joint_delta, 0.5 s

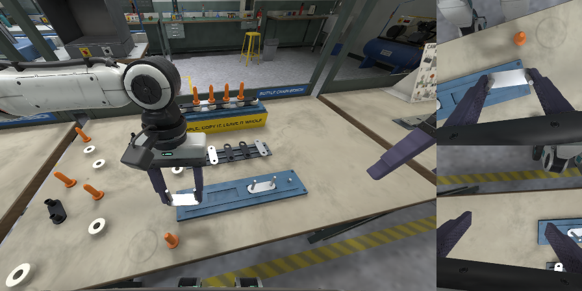R joints 107 84 -77 120 -72 115 -140, 315 -389 199, 0 0 -100, 0 100 0, 128. L joints 99 32 -88 119 110 -93 91, 306 87 108, -18 0 -98, -5 100 1, 72. Torso joints 329. Base. Camera 150 0 448, 69 0 -72, 0 -100 0

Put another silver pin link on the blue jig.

R500500500501500499501500 L480343484332468530566488 B500500500
